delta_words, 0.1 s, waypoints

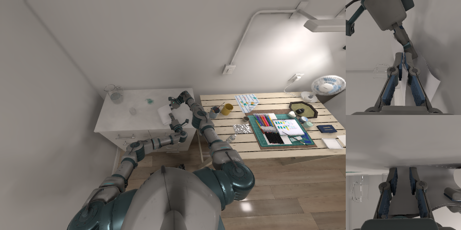R -63 839 562, -76 58 -28, 35 0 -94, 22. L -18 805 498, -37 17 91, 17 98 -11, 2. Base. Head -15 58. Camera 1699, 0 85 53, 100 0 0

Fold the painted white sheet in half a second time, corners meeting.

R right 4 up 4 away 2 tipaway 1 ccw 1 tipright 2 open 4 L right 0 close 1 E501500
